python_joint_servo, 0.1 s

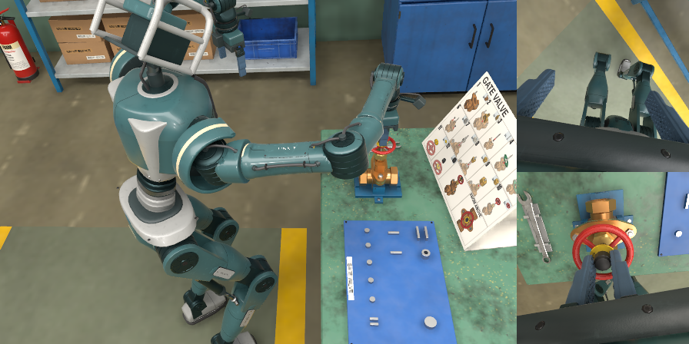R joints 108 48 -107 85 -78 88 65, 520 -290 188, 0 0 -100, -49 -87 0, 19. L joints 111 48 -79 126 -63 102 -98, 313 161 287, 0 0 -100, 0 -100 0, 110. Torso joints 372. Base. Camera -250 -1054 1196, 31 62 -72, 84 -53 -9
right.servo_j([1.886, 0.834, -1.863, 1.481, -1.357, 1.537, 1.127])
right.gripper.move(0.019)
left.servo_j([1.931, 0.838, -1.378, 2.196, -1.097, 1.789, -1.706])
left.gripper.move(0.110)
torso.move(0.372)
base.move(0.000, 0.000, 0.000)

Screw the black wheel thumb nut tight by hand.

right.servo_j([1.922, 0.828, -1.914, 1.482, -1.329, 1.515, 1.592])
right.gripper.move(0.012)
